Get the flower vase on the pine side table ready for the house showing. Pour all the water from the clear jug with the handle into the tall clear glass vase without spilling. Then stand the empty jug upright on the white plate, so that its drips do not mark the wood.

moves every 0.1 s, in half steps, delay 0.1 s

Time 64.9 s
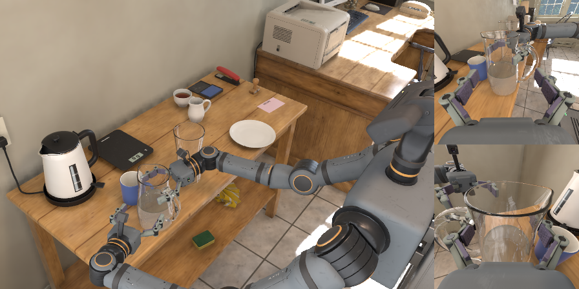C538 R460731478420512441441500581099e580712481 L459728454529512595596500470106e519719373

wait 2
R504490501
R506484501
R511470504
R516454507
R523438511
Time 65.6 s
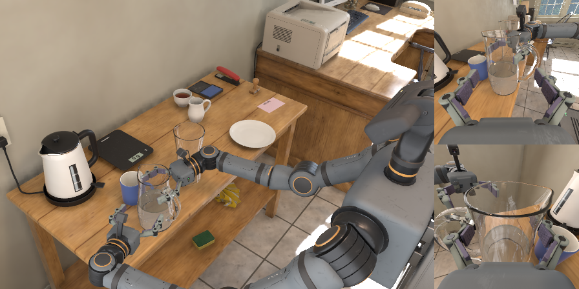C538 R460730478420513441441500581099e581713480 L458729454529512595596499470106e519720373

R527434513
R523444509
hold
R506476501
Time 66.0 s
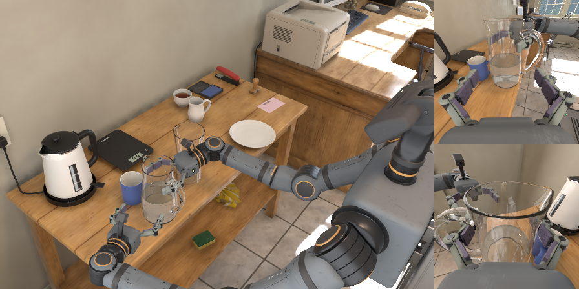C538 R463723481420513442441500581099e583716479 L459728454530512595595500470106e519720373

hold
hold
hold
hold
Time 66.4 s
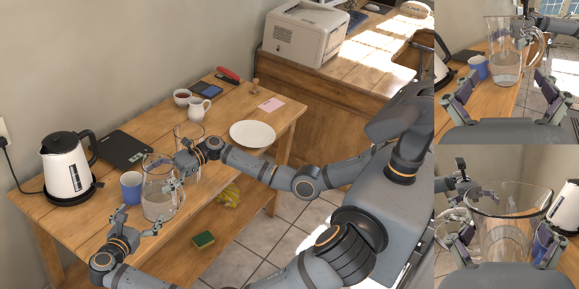C538 R463722481420512441441500581099e583716479 L458729454530512595595499470106e519720373

R513466503
R522442508
R543412519
R566398529
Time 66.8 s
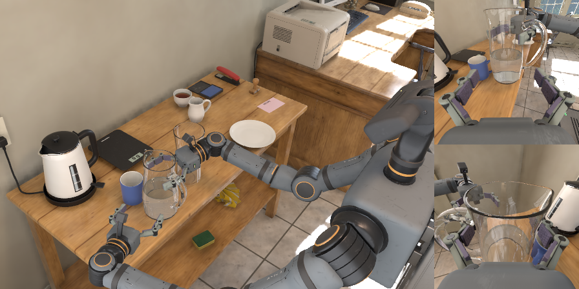C538 R465717482420513442441500581099e584717478 L458729454530512595595499470106e519720373

R590402540496500501500
R607414542492500500500
R611436541482498492500
R606452536472498484500
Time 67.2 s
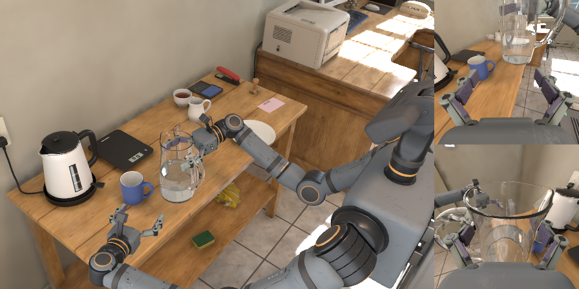C538 R479703488420513442442503581099e589722479 L459728454530512595595499470106e519720373

R595468531464496477500
R582478529462498475500
R571484528462498474500
R561486528462500474500
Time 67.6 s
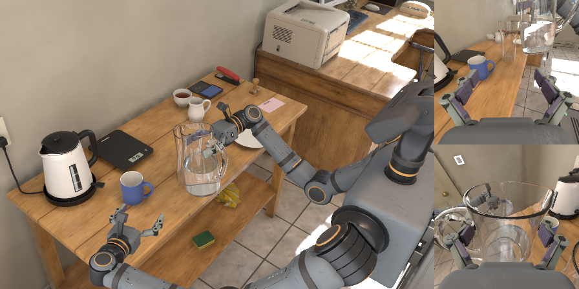C538 R495699494423512438442527577099e597727485 L459728454530512595595500470106e519719373

R553488529461500472500
R544490533459504472500
R530490543459508472500
R515490550461514472500
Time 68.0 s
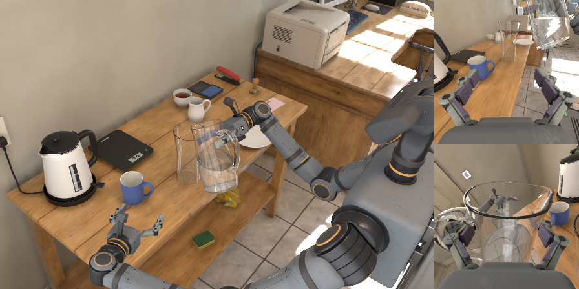C538 R503698499424510436449552568099e604729491 L459728454530512595595500470106e519719373

R499490551468516476500
R490490547476516483500
R492492530483512489500
R497492515
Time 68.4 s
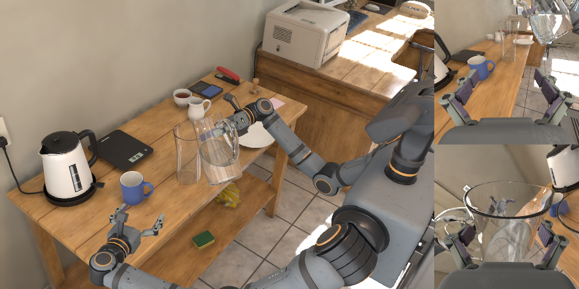C538 R502698508420509441461567563099e607728496 L459728454529512595596500470106e519719373

hold
hold
hold
hold
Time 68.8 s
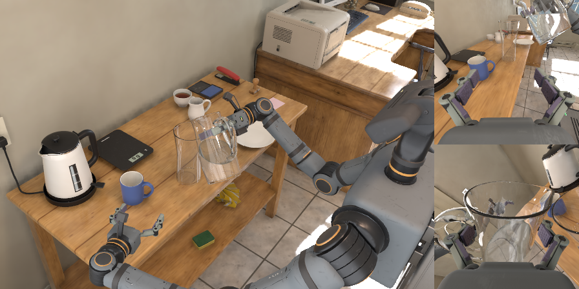C538 R502698509419509442463569562099e607728497 L459728454529512595596500470106e519720373

R502494500488500492500
R500494500481500490500
R496494501476500485500
R495492503474500485500
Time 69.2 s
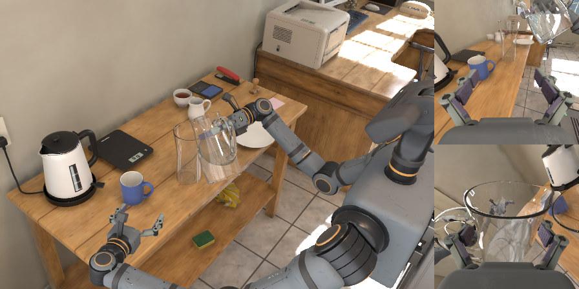C538 R501698509419508442465573559099e607728497 L459728454529512595596500470106e519719373

R495490505474500483500
R497488507474500485500
R499486506476502485500
R501486506479502486500
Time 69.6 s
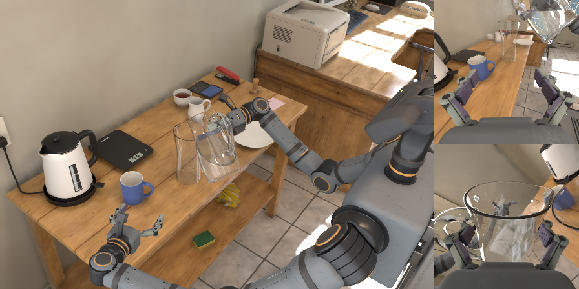C538 R500698510420507440470582549099e605726498 L459729454529512595596499470106e519720373

R501486506481500488500
R501488504483500489500
R501488504486500491500
R502488502486500491500
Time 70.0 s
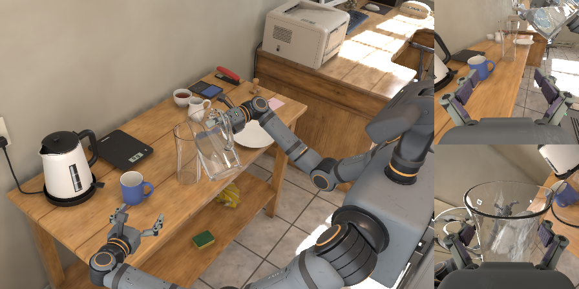C538 R499697511420506440475587542099e604725499 L459728454529512595596500470106e519720373

R504488501486500491500
R504490501486500491500
R504492501486500491500
R502492502486500491500
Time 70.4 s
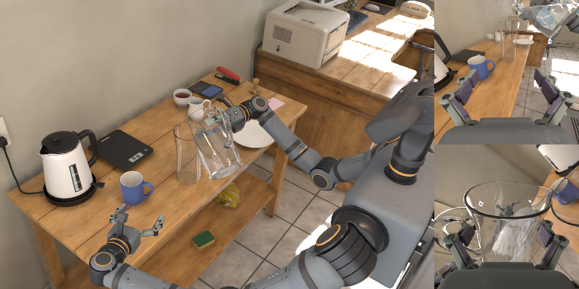C538 R499697512420505440477590538099e604725499 L459728454529512595596500470106e519720373

R502492500486500491500
R504490499486502491500
R504490499486500493500
R506490501486500493500
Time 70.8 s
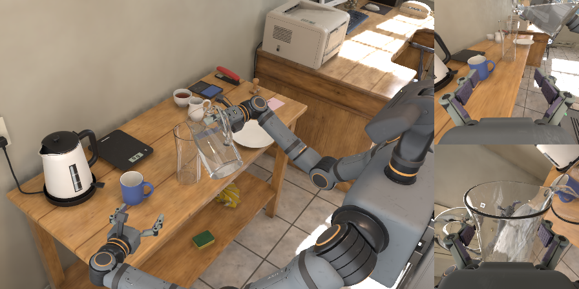C538 R499697512420505440480592533099e604724499 L459729454529512595596499470106e519720373

R504490501488500492500
R502490502488500490500
R502488502488500492500
R502490500486500493500
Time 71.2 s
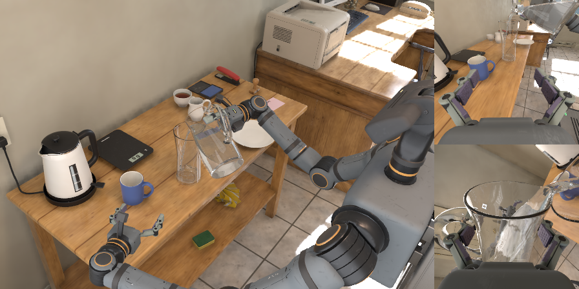C538 R498696512420504440483594530099e604724500 L459728454529512595596500470106e519720373

R502490502488500492500
R502490502488500492500
R502488502488500492500
R502488502488500492500
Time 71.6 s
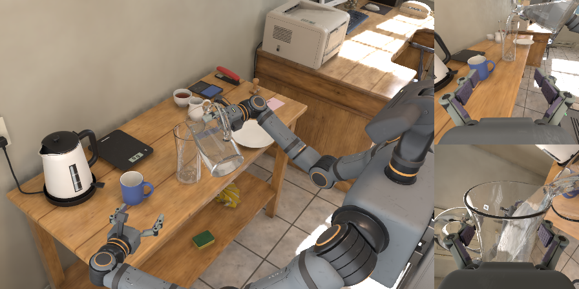C538 R498696513421504439485595526099e603724500 L459728454529512595596500470106e519720373

R500488500488500492500
R500488500488500492500
R500488500488502492500
R502488502488502492500
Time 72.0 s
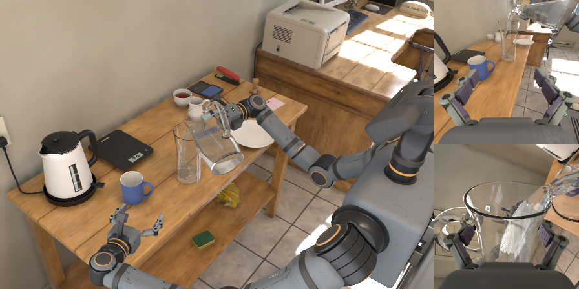C538 R497695513421503439487597522099e603723500 L459728454529512595596500470106e519720373

R502488502488500492500
R502488500488500492500
R500488500488500492500
R500488502488500492500
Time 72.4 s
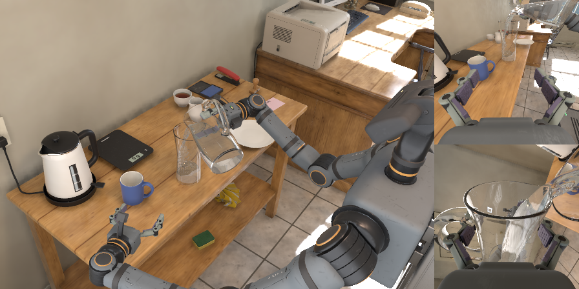C538 R497695514421503439490598518099e602723501 L459728454529512595596500470106e519720373

R500486502489500494500
R502488502489500494500
R500488502488500492500
R500488502488500492500
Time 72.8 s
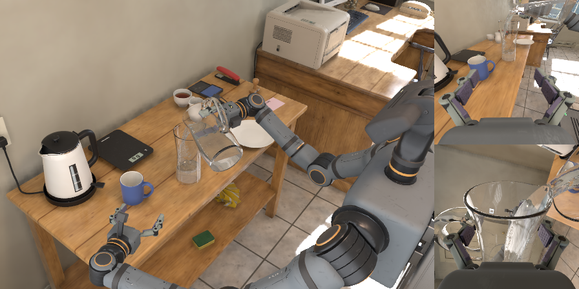C538 R496694514421502439492599514099e602722501 L459728454529512595596500470106e519720373

R500486502488500492500
R500488502
R500488500490500494500
R500490500490500494500
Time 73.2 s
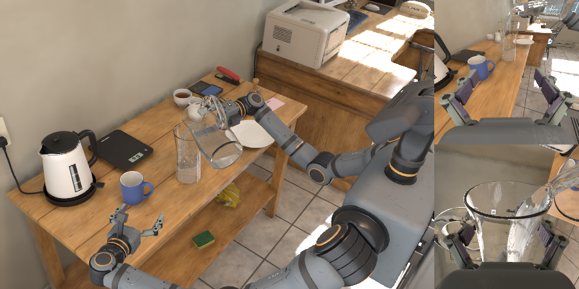C538 R496693515421501439494599510099e601721501 L459728454529512595596500470106e519720373

R500488500488500492500
R500488502488500492500
R500488502488500492500
R502490502489500494500
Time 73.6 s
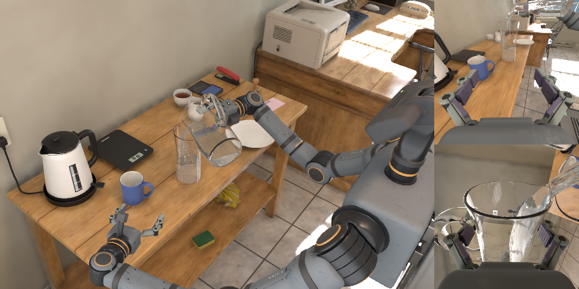C538 R495692515421501439497600506099e600720502 L459728454529512595596500470106e519719373

R502490502489500494500
R500490502490500494500
R500490502490500492500
R500490502490500492500
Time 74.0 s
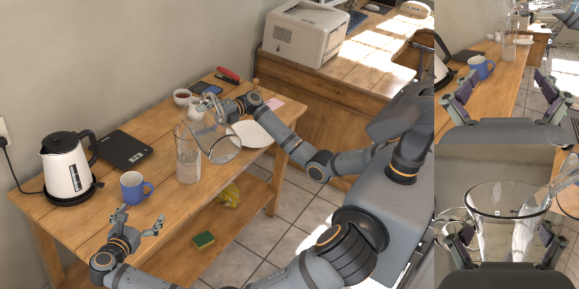C538 R494692516421500439499600502099e600720502 L459728454529512595596500470106e519719373

R500490502490500494500
R501490504490500494500
R501490504490500494500
R501490504489502494500
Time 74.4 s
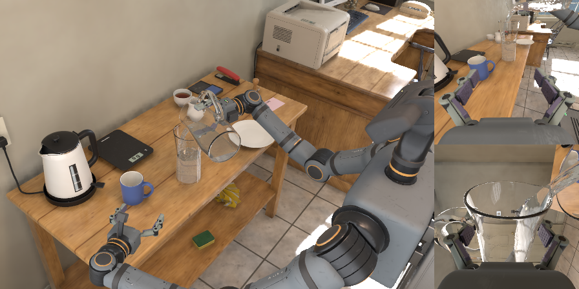C538 R494691516421500439501600498099e599719503 L459728454529512595596500470106e519719373

R503490503490502494500
R503490503490500494500
R503488503490500494500
R501488504488500492500
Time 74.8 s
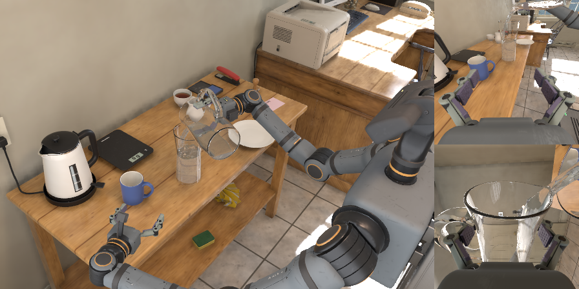C538 R494690517421499439504600494099e599718503 L459728454529512595596500470106e519719373

R499488506484500491500
R499488506483500489500
R498486509481500490500
R498486509481500488500
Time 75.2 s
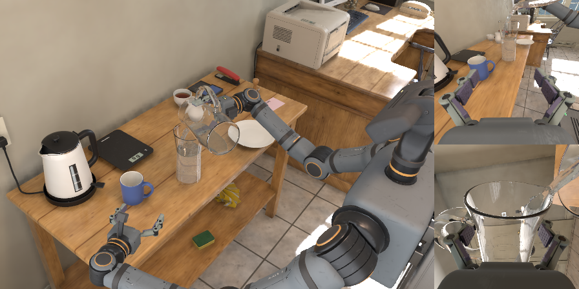C538 R493689518421498439508599486099e598717504 L459728454529512595596500470106e519719373

R498486511481500488500
R498488511481500488500
R498488511483500489500
R499490506486500491500
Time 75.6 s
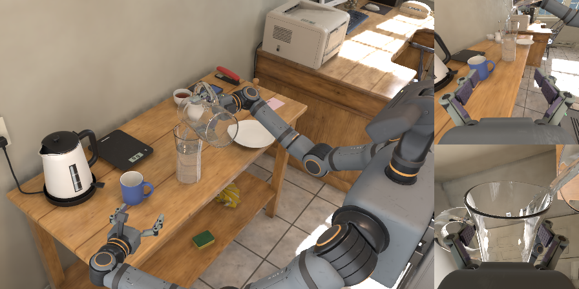C538 R492688520421497439514596477099e597715505 L459728454529512595596500470106e519719373

R501492504
hold
hold
hold
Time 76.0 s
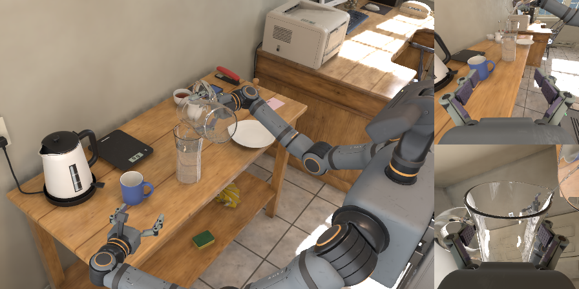C538 R491688521421496439516595473099e597714506 L459728454529512595596500470106e519719373

hold
hold
R504494499498500500500
hold
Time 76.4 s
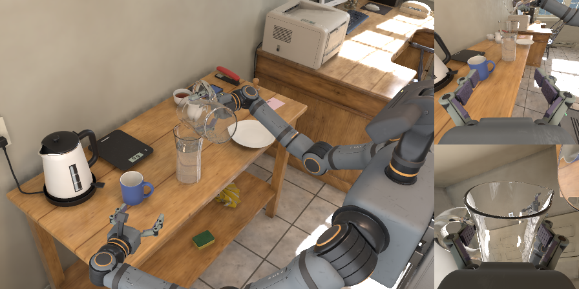C538 R491688521421496439516595473099e597714506 L459728454529512595596500470106e519719373

hold
R510498490511500506500
R517502482525500513500
R521510475535500521500
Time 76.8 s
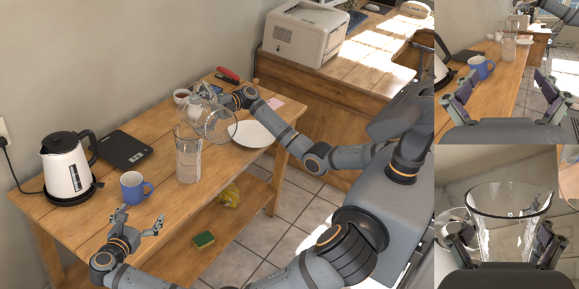C538 R492688521421497439514596477099e597714506 L459728454529512595596500470106e519719373

R523512473536500523500
R525516474536500523500
R528516478536500523500
R529510482535498521500
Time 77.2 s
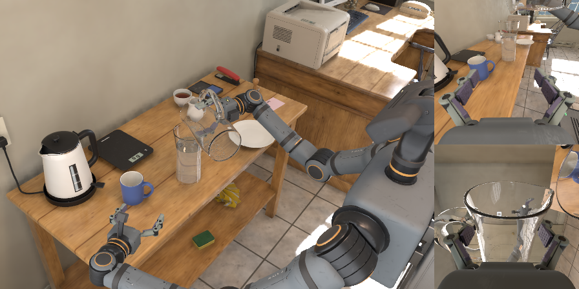C538 R495691516420500439499600501099e600719503 L459728454530512595595500470106e519719373

R526502488535496521500
R524490497535494521500
R524484507536496523500
R525478519536496523500
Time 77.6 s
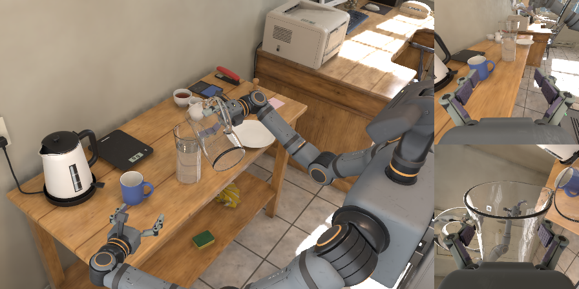C538 R499692515422503438485596524099e602721502 L459728454530512595595500470106e519719373

R527478529536500523500
R531478538535502521500
R537480547535504521500
R541482557535506521500
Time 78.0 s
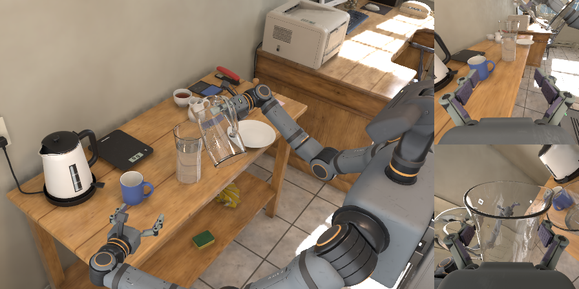C538 R503690520421507439472584546099e605720506 L459728454530512595595500470106e519719373

R542484563535508521500
R541488569535512521500
R543492575535512521500
R544496579535514521500
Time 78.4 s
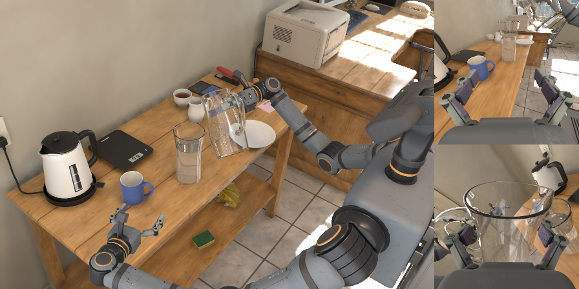C538 R510688531417509445464567565099e611718512 L459728454530512595595500470106e519719373

R546498582537516519500
R549500586536518517500
R552500587536518515500
R552502587536518515500
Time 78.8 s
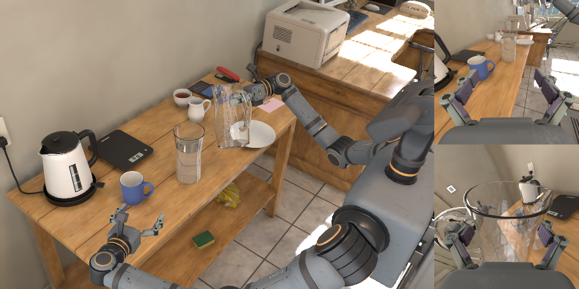C538 R517689545411511455464545582099e620717518 L459728454530512595595500470106e519719373

R550504588538520514500
R550506588537520512500
R552508589537522510500
R558512596534524507500
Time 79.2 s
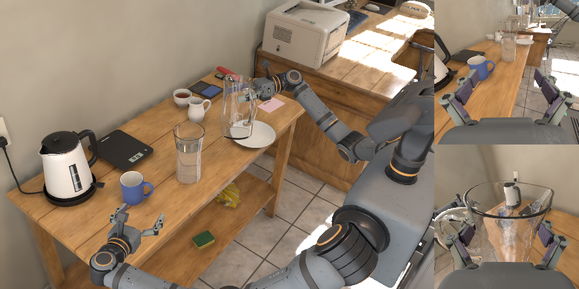C538 R525690561406511468471521593099e630714523 L459728454530512595595500470106e519719373

R562520605532526505500
R563528611525528503500
R563536611515528503500
R560546608506530501500
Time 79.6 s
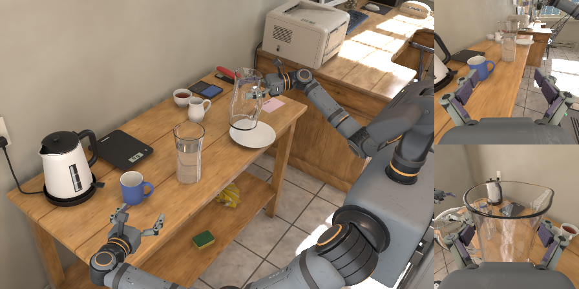C538 R535694579402512485485502599099e639711526 L459728454529512595595500470106e519719373

R559556602502530500500
R557570594500530498500
R553584583497528497500
R537584559497524497500
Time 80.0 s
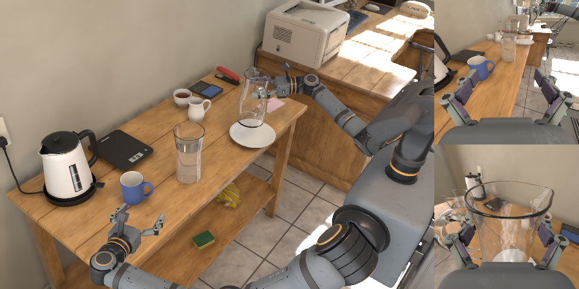C538 R545705597401512502502500600099e644709527 L459728454529512595596500470106e519719373

R522570534497516495500
R509542512
R504518499
hold
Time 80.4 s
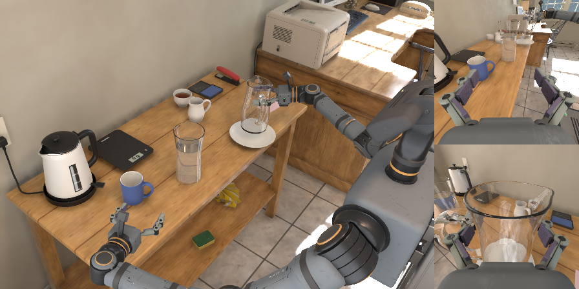C538 R549717604402514510510501599099e644711526 L459728455529512595596500470106e519719373

hold
R503494495500500500500
R501494496502500502500
hold
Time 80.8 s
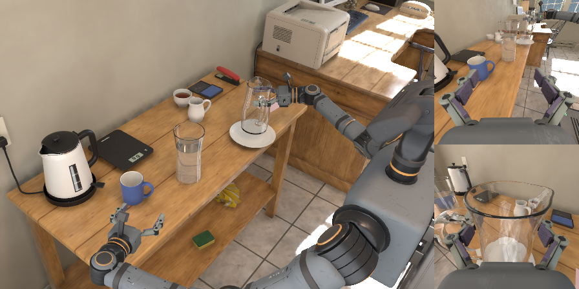C538 R549718604402514510511501599099e644711525 L459728454529512595596500470106e519719373

R501492494
hold
hold
hold
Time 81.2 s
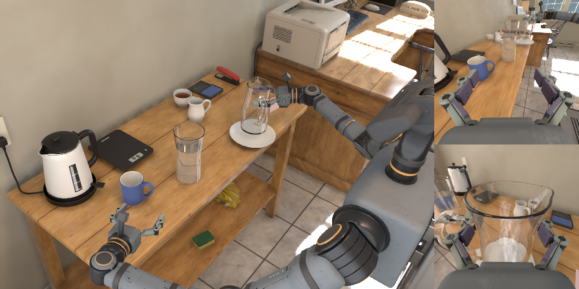C538 R549718603402514511511500599099e644712525 L459728454529512595596500470106e519719373

hold
hold
R499492494
hold
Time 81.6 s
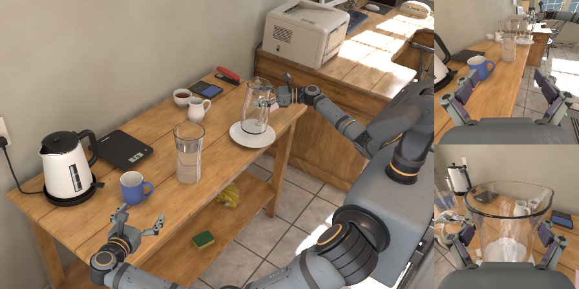C538 R549718603402514510511500599099e644711525 L459728454529512595596500470106e519719373

hold
hold
hold
hold
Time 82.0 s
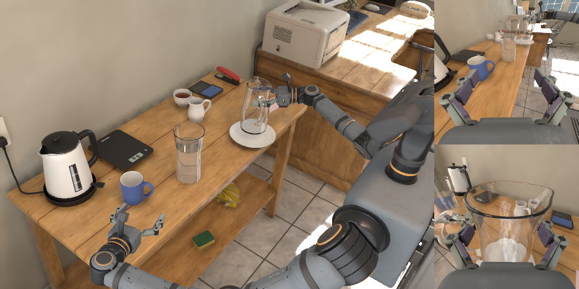C538 R548718603402514511511500599099e644712525 L459728454529512595596500470106e519719373

hold
hold
hold
R503522495502500500500
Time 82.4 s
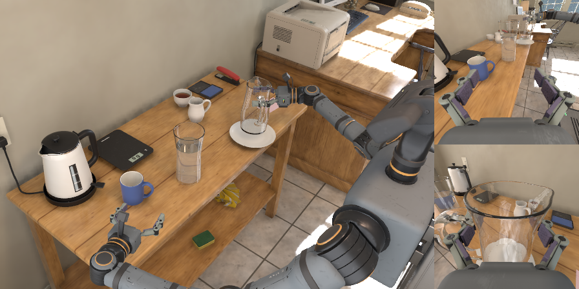C538 R548718603401514510511500599099e644712525 L459728454529512595596500470106e519719373

R505550495
R503560495
R503546495500502498500
R501524496
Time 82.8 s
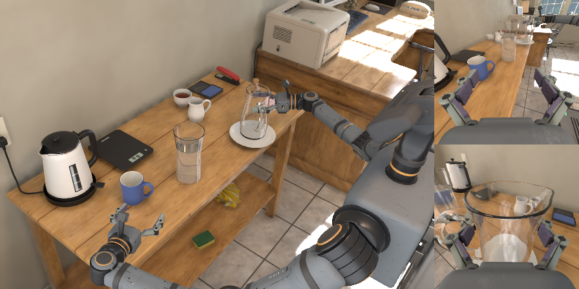C538 R549726603401513511511499599099e642713524 L459728454529512595596500470106e519719373

R503512495
R503504495
R501500496
R501498496
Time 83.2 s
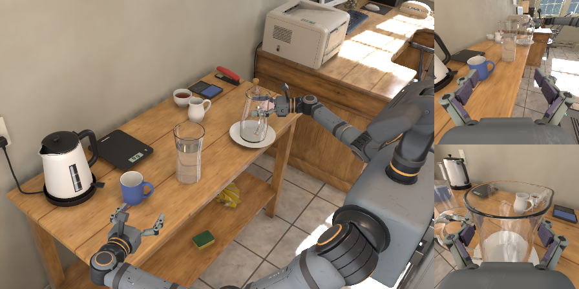C538 R549729603402514511511499599099e641714524 L459728454529512595596500470106e519719373

hold
hold
R501500496500500500514
hold
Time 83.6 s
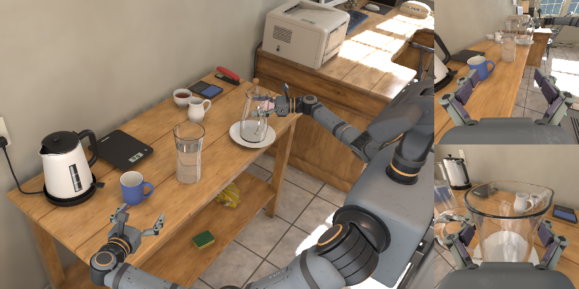C538 R549729603402514511511499599099e641714524 L459728454529512595596500470106e519719373

hold
hold
R502498498
hold
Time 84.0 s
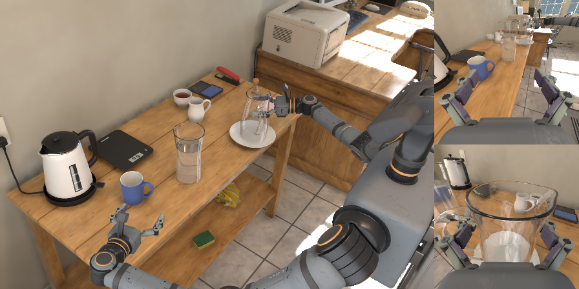C538 R548729603402514511511499599106e641714524 L459728454529512595596500470106e519719373

R504498499
R508500498
R516502497
R527502494
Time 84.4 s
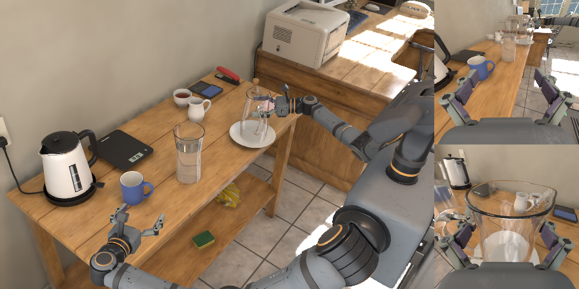C538 R549730603402514511511499599106e641714524 L459728454529512595596500470106e519719373

R545500492
R563498490
R586494490
R606490487
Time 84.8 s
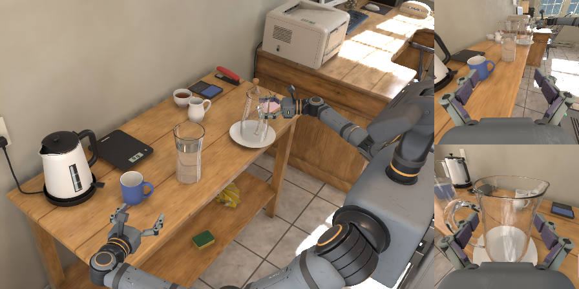C538 R557730602402515512512499599106e648714523 L459728454530512595595500470106e519719373

R616484485
R617480485
R593480486
R555486490
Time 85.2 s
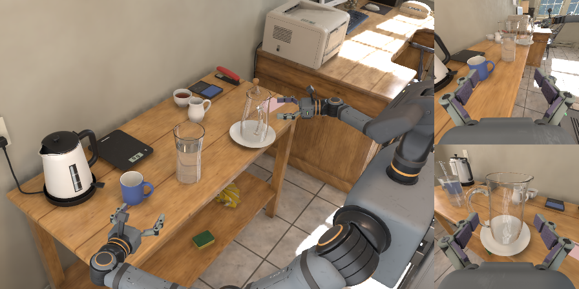C538 R576728600402515512512499599106e667708522 L459728454530512595595500470106e519719373

hold
R505496497
hold
hold
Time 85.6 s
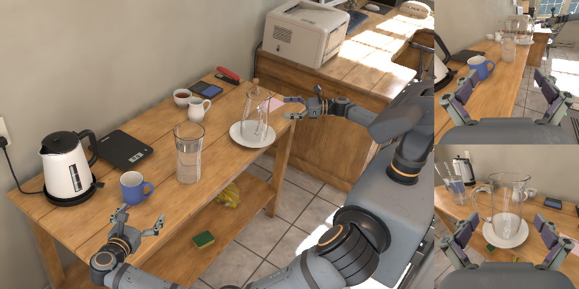C538 R580727600402514511511499599106e673703522 L459728454529512595596500470106e519719373

hold
hold
hold
R502498498
